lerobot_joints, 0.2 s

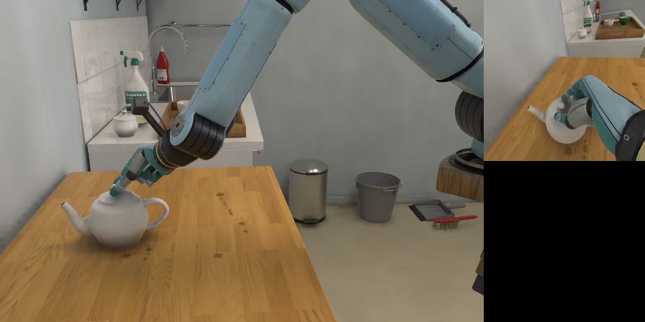R joints -43 44 8 105 68 -44 22, 768 409 124, 47 56 -69, 77 -63 2, 18, tips 15 24 125, 15 69 126, 7 45 65, -10 43 59, -22 41 54. Torso joints 666. Camera 4 852 455, 65 -69 -32, -73 -69 -1
{"j1.pos": -43.3, "j2.pos": 44.0, "j3.pos": 7.7, "j4.pos": 105.0, "j5.pos": 67.6, "j6.pos": -43.7, "j7.pos": 22.0, "grip.pos": 19, "thumb_x.pos": 15.3, "thumb_y.pos": 23.7, "thumb_z.pos": 124.8, "index_x.pos": 14.9, "index_y.pos": 68.7, "index_z.pos": 126.0, "middle_x.pos": 6.6, "middle_y.pos": 45.1, "middle_z.pos": 64.6, "ring_x.pos": -10.1, "ring_y.pos": 42.6, "ring_z.pos": 58.7, "little_x.pos": -21.8, "little_y.pos": 41.3, "little_z.pos": 53.7, "t1.pos": 665.6}

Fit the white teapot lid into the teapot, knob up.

{"j1.pos": -43.2, "j2.pos": 43.2, "j3.pos": 7.8, "j4.pos": 105.0, "j5.pos": 68.3, "j6.pos": -43.4, "j7.pos": 21.2, "grip.pos": 33, "thumb_x.pos": 15.3, "thumb_y.pos": 12.7, "thumb_z.pos": 123.8, "index_x.pos": 14.9, "index_y.pos": 79.7, "index_z.pos": 124.9, "middle_x.pos": 6.6, "middle_y.pos": 44.1, "middle_z.pos": 68.6, "ring_x.pos": -10.2, "ring_y.pos": 40.6, "ring_z.pos": 63.7, "little_x.pos": -20.8, "little_y.pos": 39.3, "little_z.pos": 57.8, "t1.pos": 665.6}
